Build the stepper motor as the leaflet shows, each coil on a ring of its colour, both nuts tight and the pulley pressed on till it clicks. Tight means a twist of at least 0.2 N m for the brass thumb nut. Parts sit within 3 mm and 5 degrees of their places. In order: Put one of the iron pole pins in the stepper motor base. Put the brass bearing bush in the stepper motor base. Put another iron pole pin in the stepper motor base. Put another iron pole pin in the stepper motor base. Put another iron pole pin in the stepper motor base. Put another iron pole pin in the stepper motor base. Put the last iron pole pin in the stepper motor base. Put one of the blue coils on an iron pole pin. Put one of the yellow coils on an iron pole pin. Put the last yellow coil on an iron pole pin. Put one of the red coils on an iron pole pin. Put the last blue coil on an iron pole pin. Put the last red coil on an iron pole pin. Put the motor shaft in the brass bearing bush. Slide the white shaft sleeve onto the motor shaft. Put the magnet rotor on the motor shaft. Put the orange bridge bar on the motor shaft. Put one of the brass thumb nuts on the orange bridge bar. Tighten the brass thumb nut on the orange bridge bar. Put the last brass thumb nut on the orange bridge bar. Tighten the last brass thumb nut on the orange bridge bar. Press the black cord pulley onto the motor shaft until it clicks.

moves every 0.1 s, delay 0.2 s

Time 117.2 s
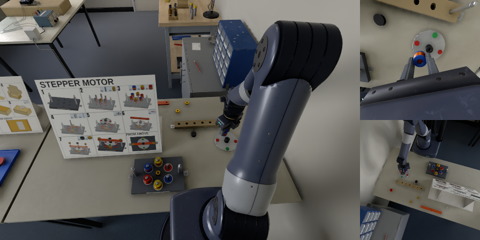C553 R550664353500600500586499551030e541534304 E497553

R458488469500509501500
R458488469500509501500
R458488469500509501500
R459488470500509501500
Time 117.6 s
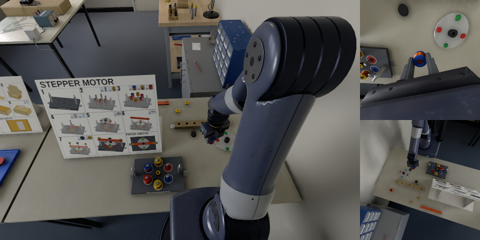C553 R531658339501600500592499538030e533528291 E497553

R459488469500509500500
R457488469499510500500
R458488469499510501500
R457489470500509501500
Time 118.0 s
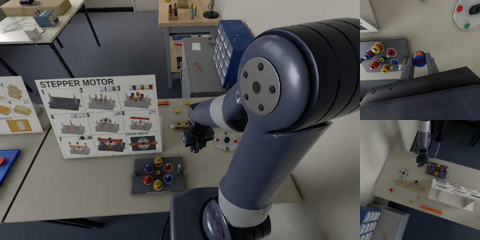C553 R513653326501600501597499525030e530525279 E497553

R459497471500509501500
R461507472499509501500
R471523479499506501500
R481534487499504501500
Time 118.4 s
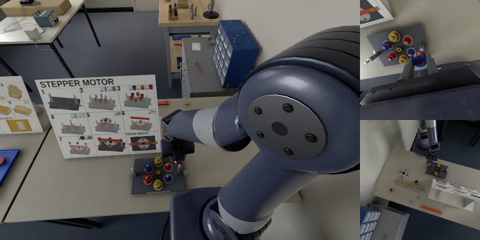C553 R494651313501600501599499511030e526525274 E497553

R491534494
R497527499
R500516500
R501507500
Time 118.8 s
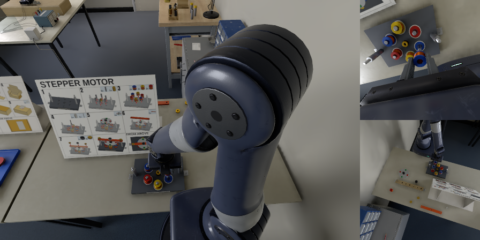C553 R487664308500600499600500506030e513530285 E497553

hold
hold
hold
hold
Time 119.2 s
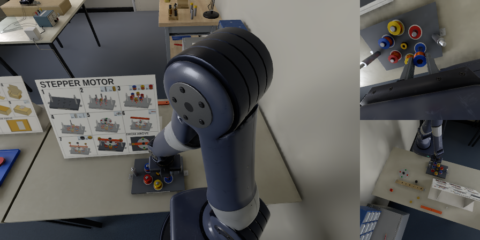C553 R487668308500600500600500506030e511531286 E497553

hold
R501500501
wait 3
R501504499
R502508499
R502510499
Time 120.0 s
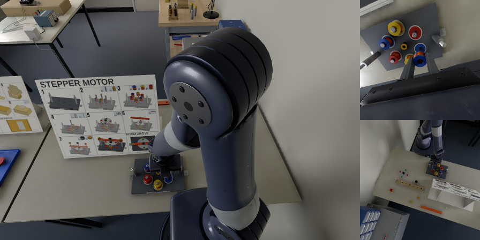C553 R487668308500600500600500506030e510531287 E497553

R501510500
R501512500
R501514500501500500500
R501517499
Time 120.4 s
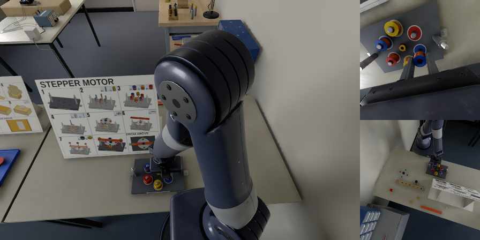C553 R487673308500600500600500506030e506534291 E497553

R501517499
R501512500
R501506500
R501503500
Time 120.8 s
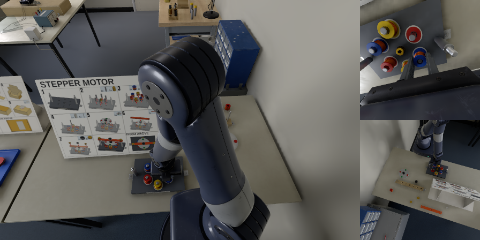C553 R487680308500600500600500506030e500539296 E497553

hold
hold
hold
R501499500500500500510
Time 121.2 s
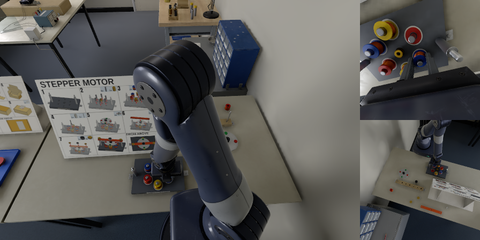C553 R487681308500600500600500506030e499539297 E497553

R501499500500500500509
hold
hold
R501494499
R501484499
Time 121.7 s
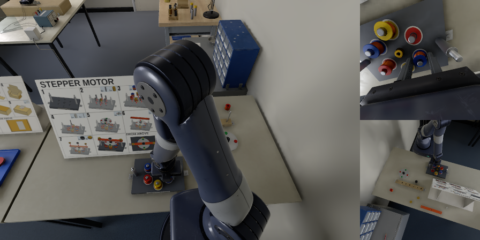C553 R487681308500600500600500506039e499539297 E497553

R501472500
R501463502
R501457505
R501454509
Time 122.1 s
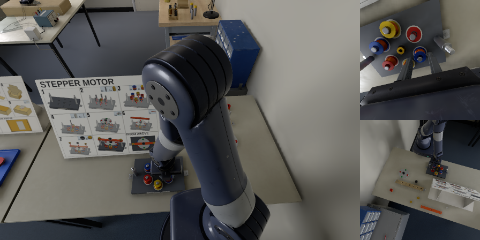C553 R487672308500600500600500506039e509532288 E497553

R502458520499500500508
R502469533
R505483544
R511497549
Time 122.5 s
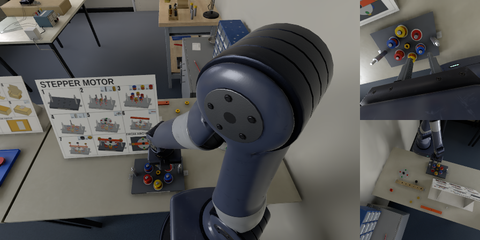C553 R488654315500600500600500506044e522526279 E497553

R518505549
R525508546
R530509543
R534509541
